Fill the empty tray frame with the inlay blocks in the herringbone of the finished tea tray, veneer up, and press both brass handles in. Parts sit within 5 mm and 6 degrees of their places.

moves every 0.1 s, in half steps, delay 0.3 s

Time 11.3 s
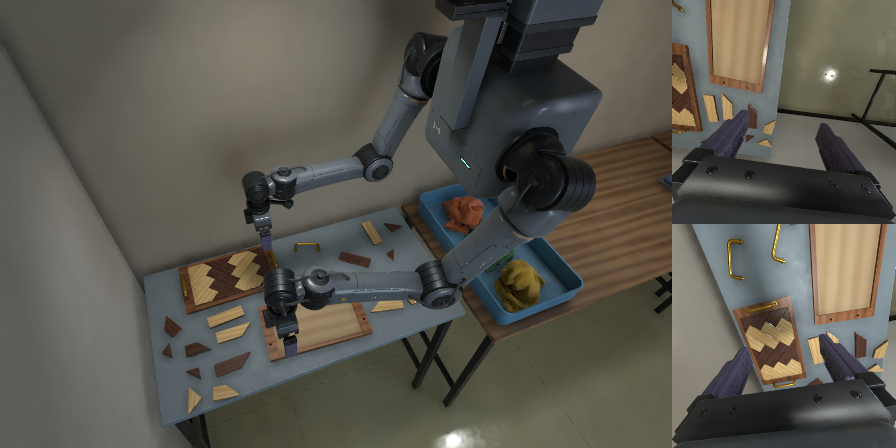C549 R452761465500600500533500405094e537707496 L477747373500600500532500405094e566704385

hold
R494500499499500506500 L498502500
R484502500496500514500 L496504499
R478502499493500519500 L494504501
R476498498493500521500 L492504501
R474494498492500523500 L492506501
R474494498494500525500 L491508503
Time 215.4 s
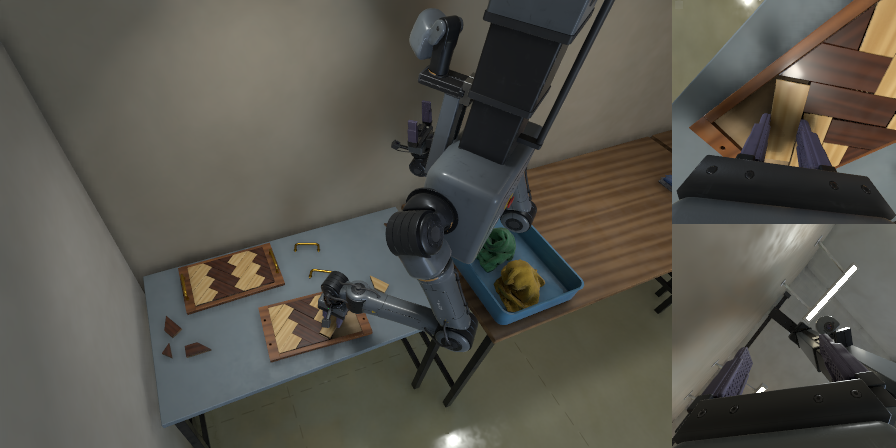C549 R571684531479402498449512415094e661751486 L509820423500600501412500547038e588751382

hold
hold
hold
hold
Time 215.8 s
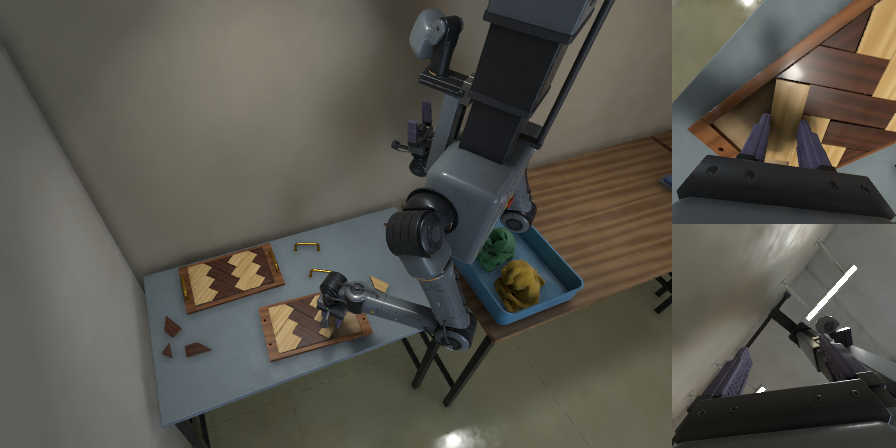C549 R571684531479402498449512415094e661751486 L508820423500600501412500547038e588751382

hold
hold
hold
L500498500
L500498500500500500514
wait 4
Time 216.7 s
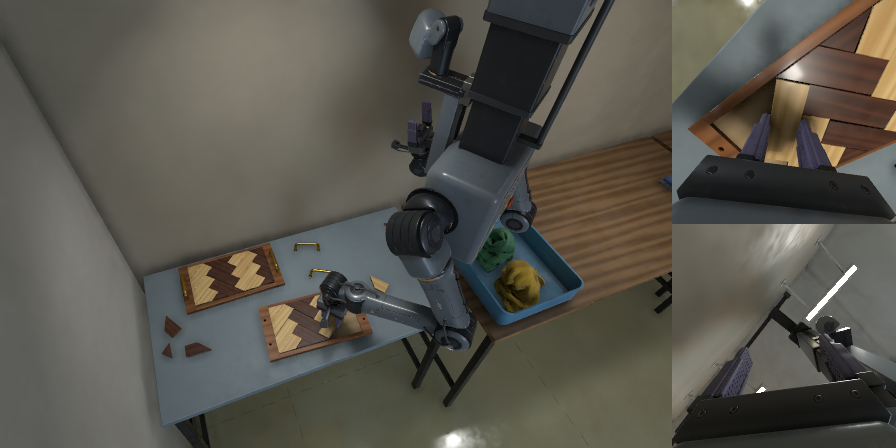C549 R571684531479402498449512415094e661751486 L508820423500600501412500547038e588751382

hold
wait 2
L500496498
L502492498
L507486505500502500500
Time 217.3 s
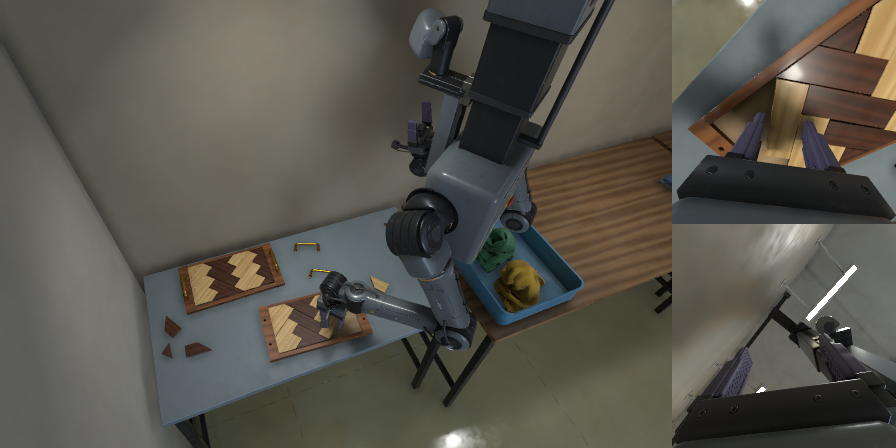C549 R571684531479402498449512415094e661751486 L508820423500600501412500547052e588751383

L514480512500508500500
L524486518500520500500
L531496523500530500500
L531500525500534500500
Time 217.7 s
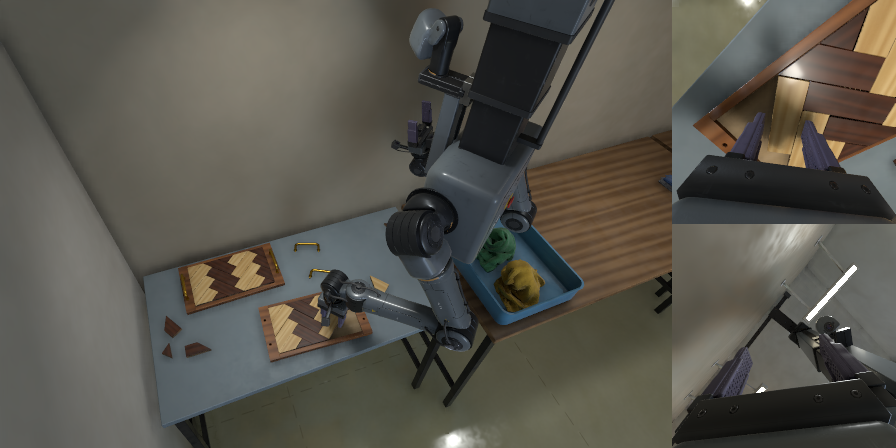C549 R571684531479402498449512415094e661751487 L509818424500600501412500548052e589751382

L530498527500536500500
L532500529500536500500
L532502529500536500500
L532502527500536500500
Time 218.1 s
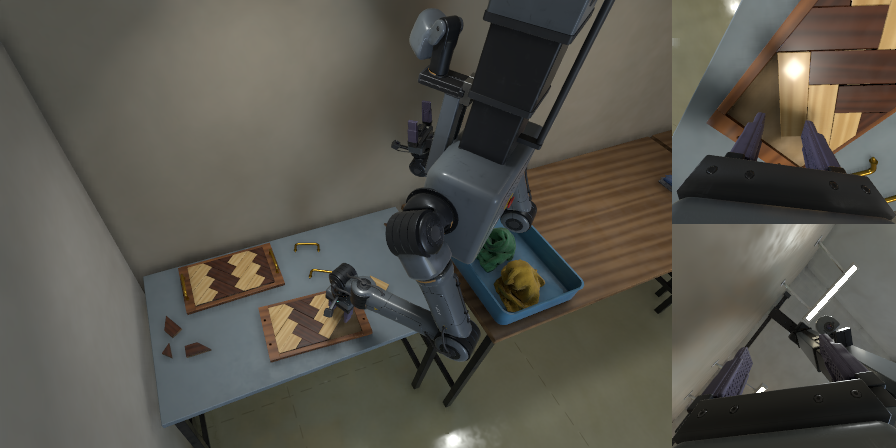C549 R571684531479402498449512415094e661751487 L516816429500600500426500567052e587749375

L532500525500536500500
L532500527500536498500
L532502529502536498500
L534500532502536500500
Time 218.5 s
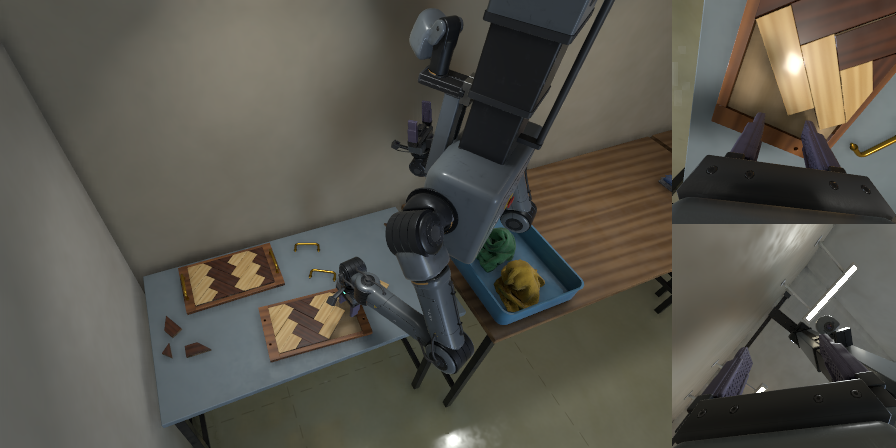C549 R571684531479402498449512415094e661751486 L523817435500600500447500585052e581749367

L534498530500536500500
L532498529500536500500
L534500530500536498500
L534500528500536498500
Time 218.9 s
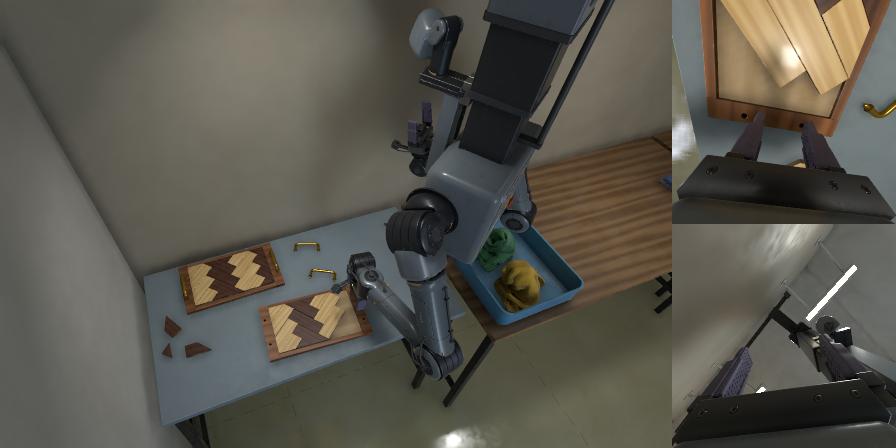C549 R571684531479402498449512415094e661751486 L530817441500600500473500596052e573750363

L536498528500536500500
L534498528500536500500e465508505
L532500527500536500500
L532502527500536500500
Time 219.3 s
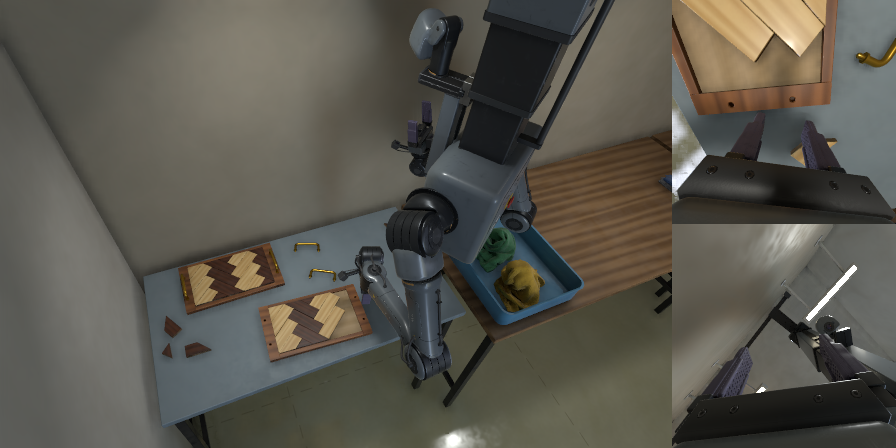C549 R571684531479402498449512415094e661751486 L538816448500600500501500600052e567752363

L532502527500536500500
L532500529500534498500
L530500529500534498500
L530506527500526500500
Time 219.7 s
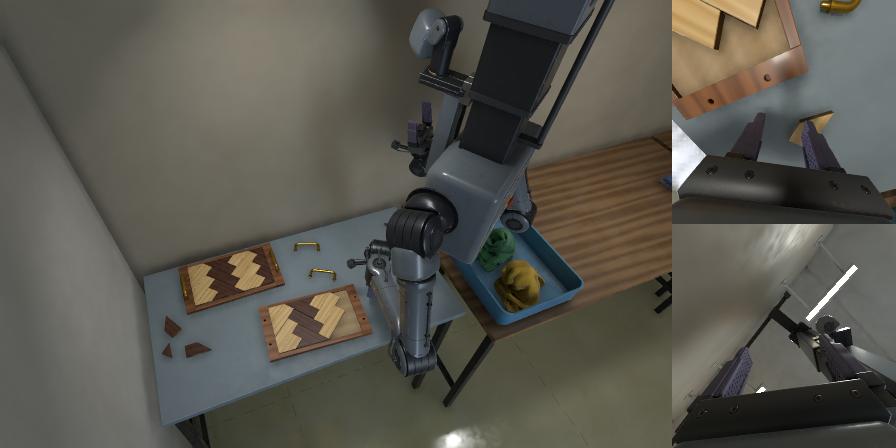C549 R571684531479402499449512415094e661751486 L545816454499600500529500596052e559754365

L527510522500514500500
L514516512500506500500
L505518505
L502516500
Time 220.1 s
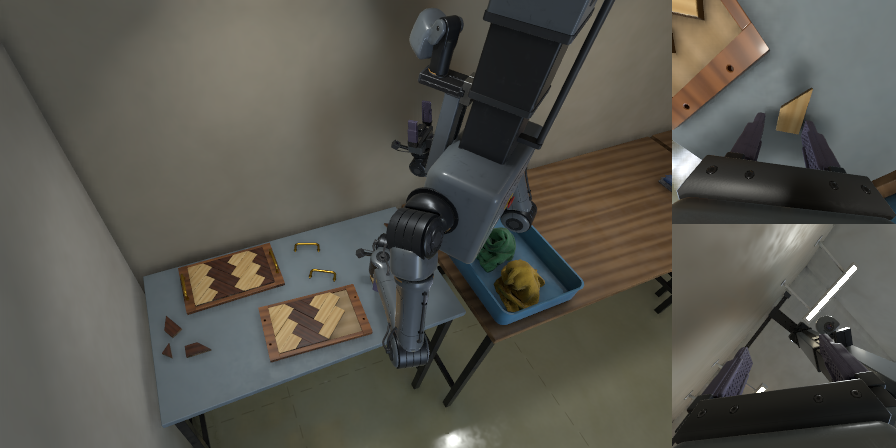C549 R571684531479402499449512415094e661751486 L552817460500600500549501587052e556757371

L500510500
L500506500
hold
hold
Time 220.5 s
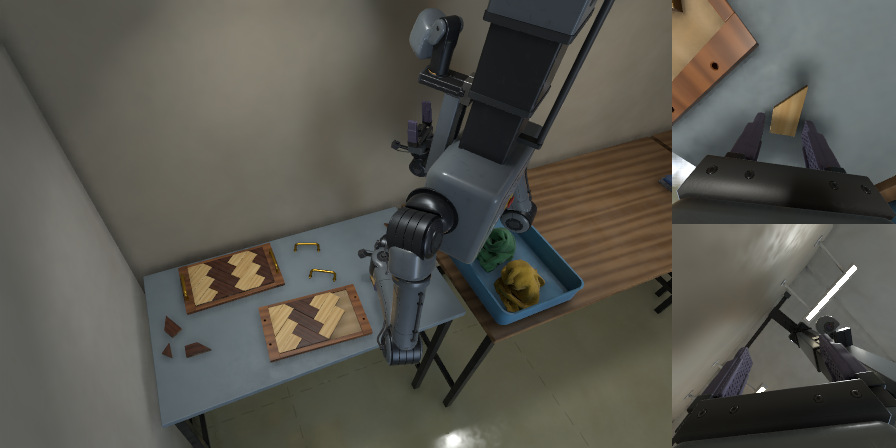C549 R571684531479402499449512415094e661751486 L553821461500600500550501586052e552758373

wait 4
L500502500
hold
L500504500500502500500
L500506500
L500508500
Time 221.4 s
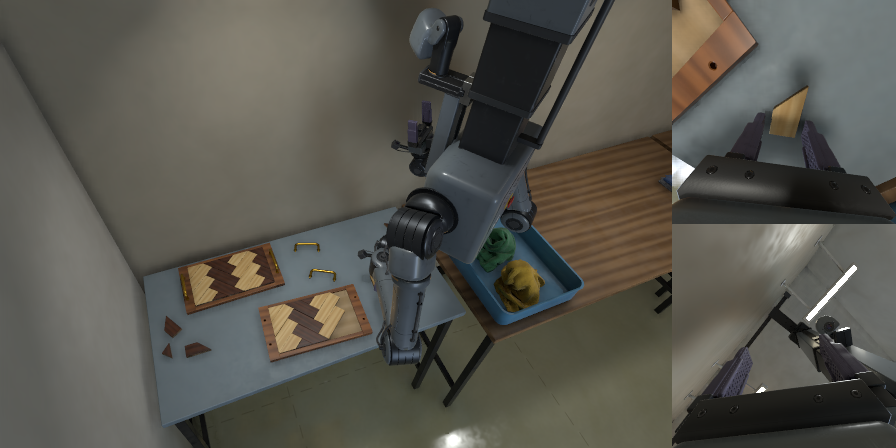C549 R571684531479402498449512415094e661751486 L553821461500600500550500586052e552758373

L500508500
L500506500
L500504500
hold
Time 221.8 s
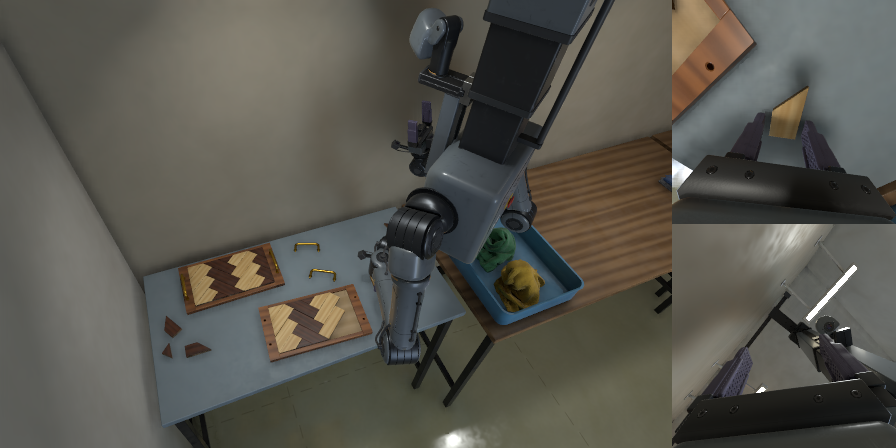C549 R571684531479402498449512415094e661751486 L553823461500600500551500586052e551758373

hold
hold
hold
hold
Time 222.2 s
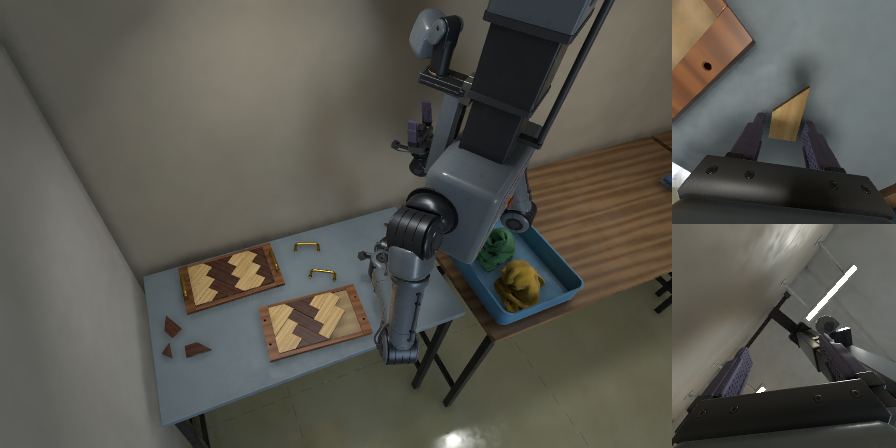C549 R571684531479402498449512415094e661751486 L553824461500600500551500586052e550758373

L500502502
hold
L498502502
hold
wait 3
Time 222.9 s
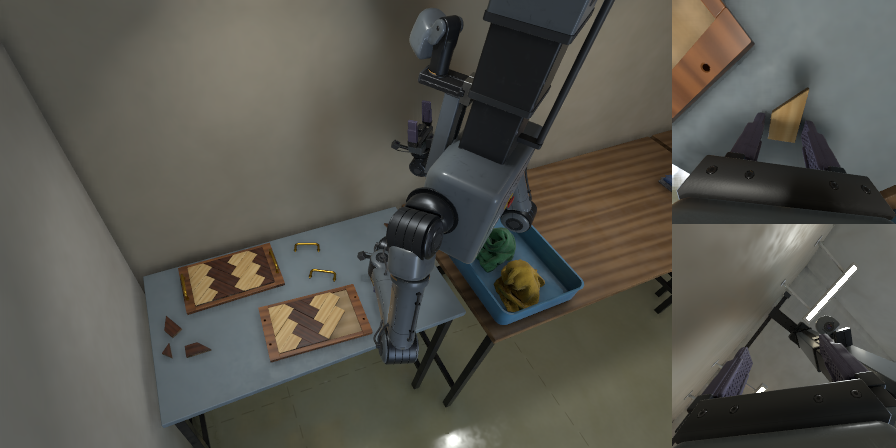C549 R571684531479402498449512415094e661751486 L553824461500600500551500586052e550758373

L500500498500500500495
hold
L500500500
L500500502500500500495
hold
L500500500500500500495
hold
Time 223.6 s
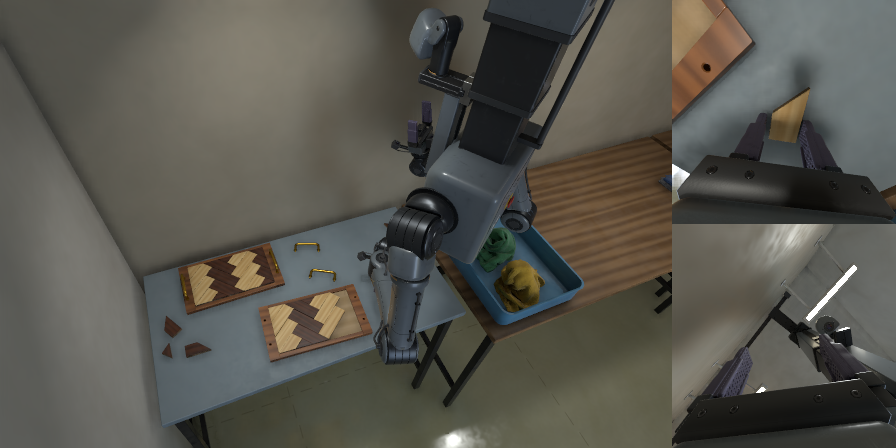C549 R571684531479402498449512415094e661751486 L553824461500600500551500586047e550758373

L500500500500500500495
hold
hold
hold
hold
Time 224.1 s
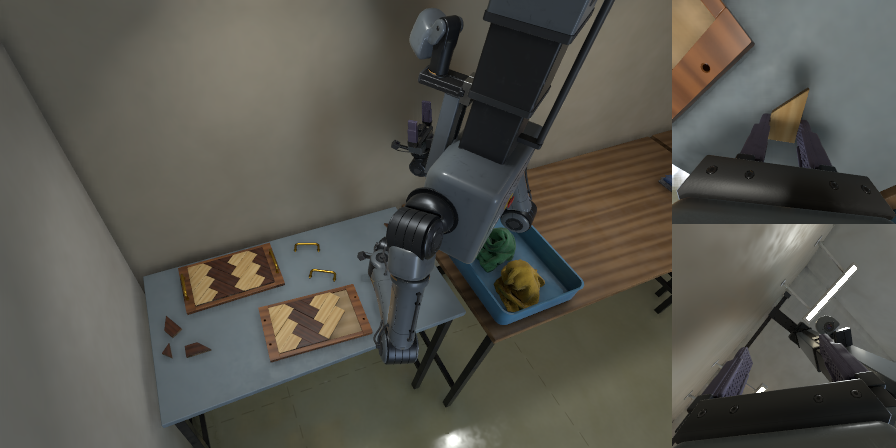C549 R571684531479402498449512415094e661751486 L553824461500600500551500586038e550758373

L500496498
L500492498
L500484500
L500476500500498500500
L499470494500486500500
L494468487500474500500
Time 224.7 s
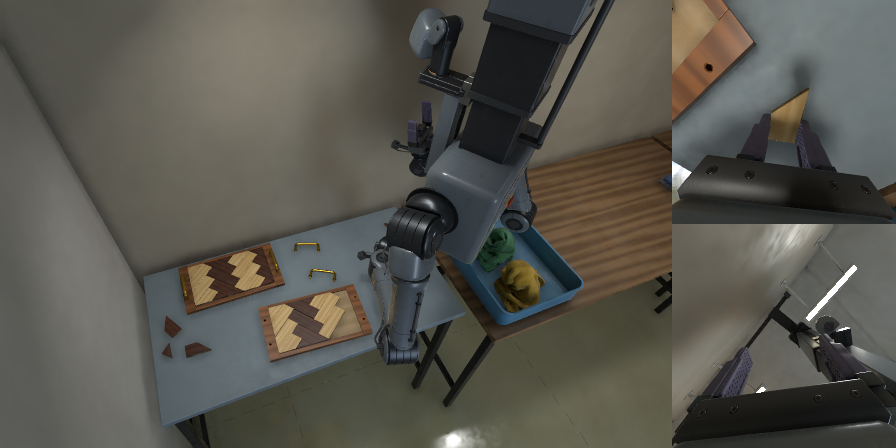C549 R571684531479402498449512415094e661751486 L553823461500600500551500586038e550758373

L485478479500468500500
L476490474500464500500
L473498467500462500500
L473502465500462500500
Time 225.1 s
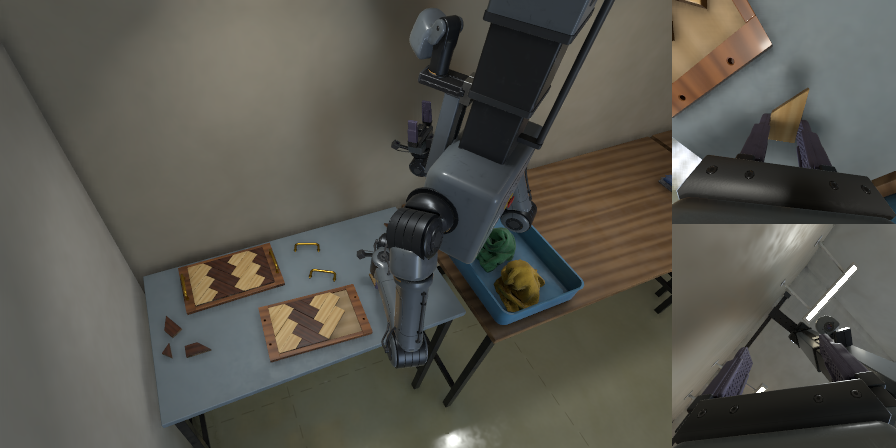C549 R571684531479402498449512415094e661751487 L552816459500600500539500592038e555757371

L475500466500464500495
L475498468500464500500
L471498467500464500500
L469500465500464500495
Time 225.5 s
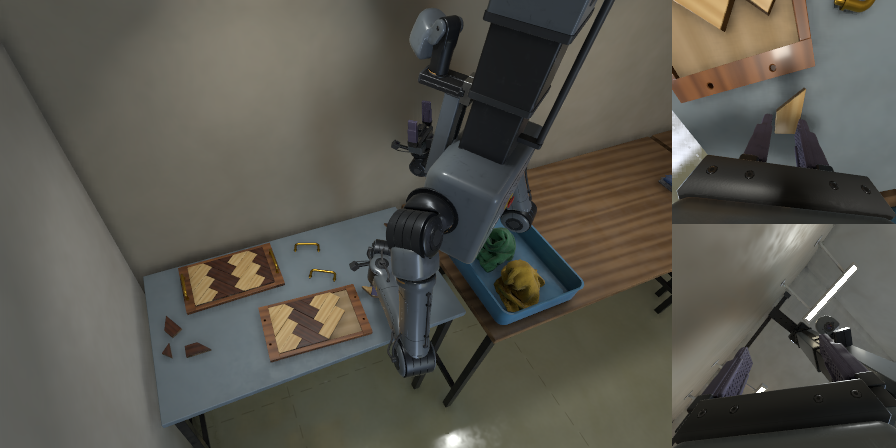C549 R571684531479402498449512415094e661751487 L546816452500600500511500599034e558754364

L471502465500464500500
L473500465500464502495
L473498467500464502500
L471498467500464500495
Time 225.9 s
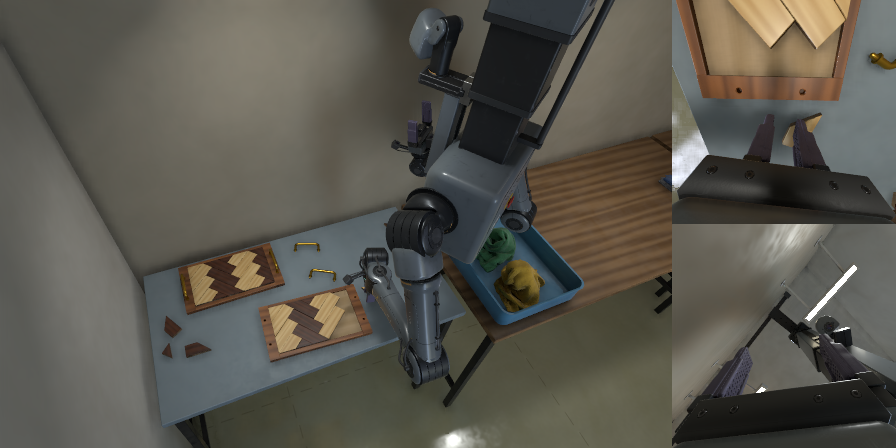C549 R571684531479402498449512415094e661751487 L540816444501600500483500599029e564750359

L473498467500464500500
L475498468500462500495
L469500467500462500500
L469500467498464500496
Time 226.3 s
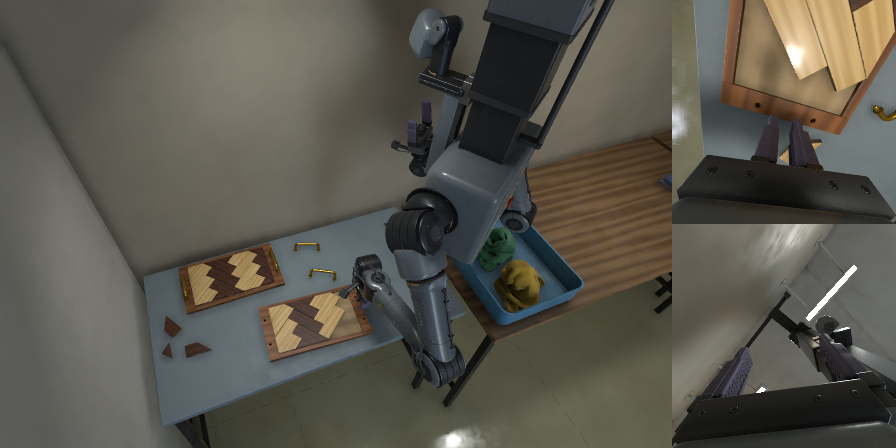C549 R571684531479402498449512415094e661751487 L534815437501600501456500590019e573747357

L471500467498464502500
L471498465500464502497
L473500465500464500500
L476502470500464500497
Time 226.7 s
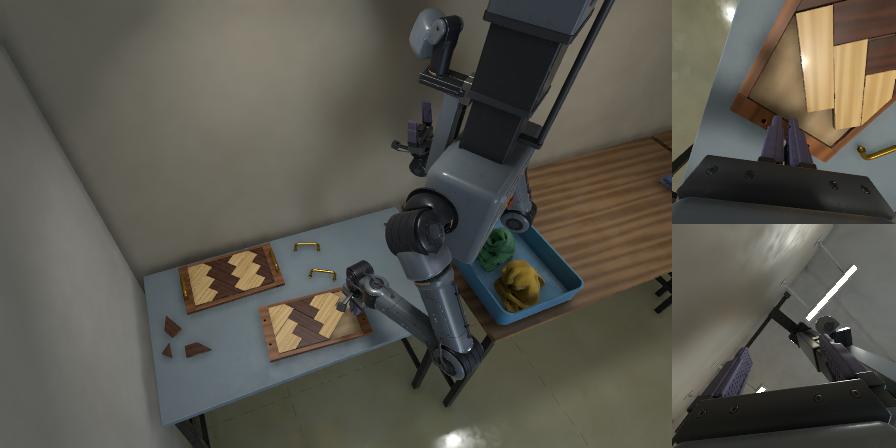C549 R571684531479402498449512415094e661751486 L527815430501600500432500574009e584744361

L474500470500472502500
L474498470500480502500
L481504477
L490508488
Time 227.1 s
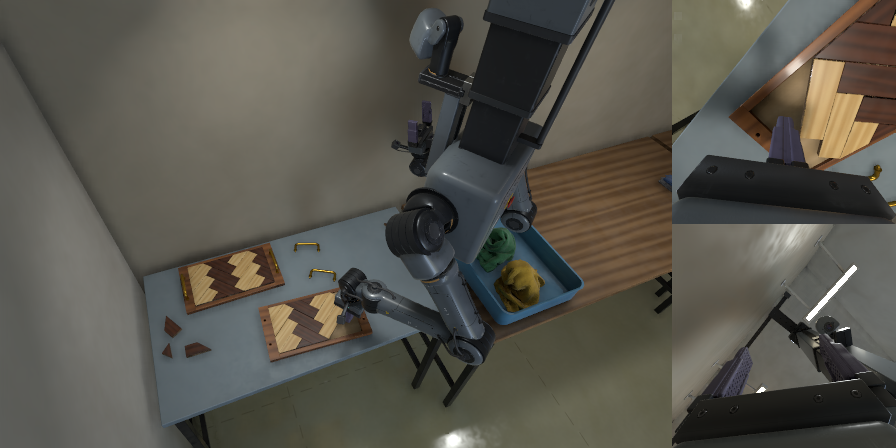C549 R571684531479402498449512415094e661751486 L521815423500600501415500552000e594744370

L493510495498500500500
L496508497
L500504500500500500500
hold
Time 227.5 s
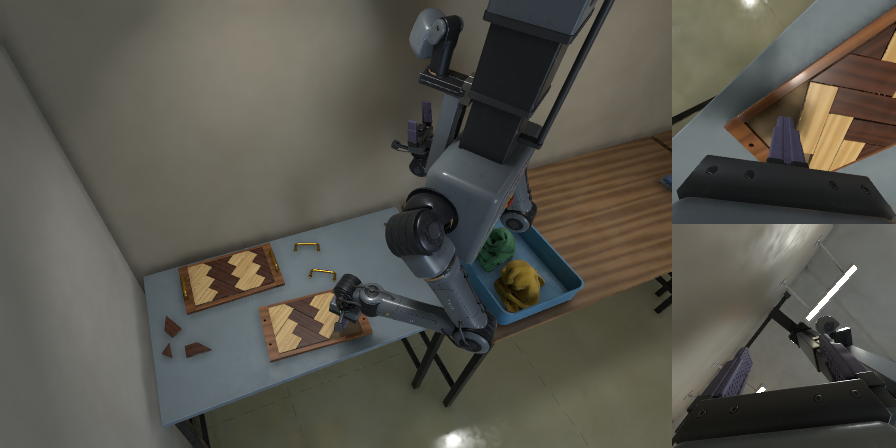C549 R571684531479402498449512415094e661751486 L518816418500600501412499547000e598744378

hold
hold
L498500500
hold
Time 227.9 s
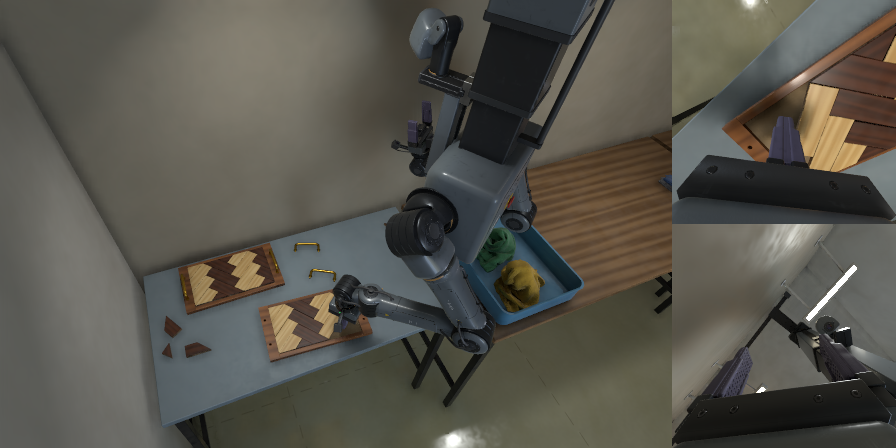C549 R571684531479402498449512415094e661751486 L518817418500600501412500547000e597744377

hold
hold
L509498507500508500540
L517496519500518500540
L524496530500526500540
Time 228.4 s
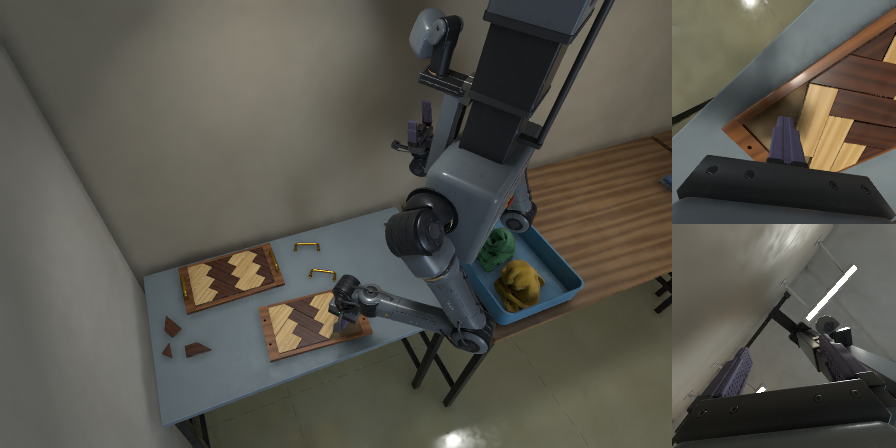C549 R571684531479402498449512415094e661751486 L517817418500600501412500547000e597744378

L529496537500532500540
L532496539500536500540
L534496540500538500540
L535498538500536500533
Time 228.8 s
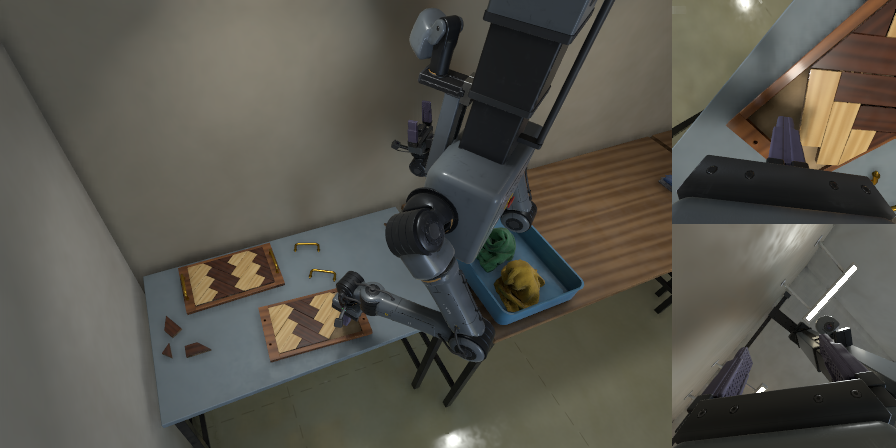C549 R571684531479402498449512415094e661751486 L521817422500600501418500557000e593744371

L535500538500536498500
L535502538502538498500
L535502538502536500500
L535502536500536500500
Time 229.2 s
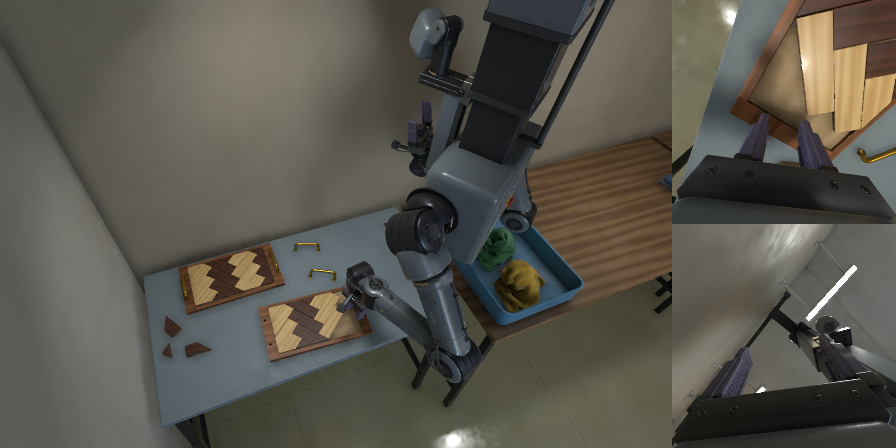C549 R571684531479402498449512415094e661751486 L528816431500600500437500578048e580744358

L533500537500536498500
L534498540500536498500
L534498542500536500500
L532500539500536500500
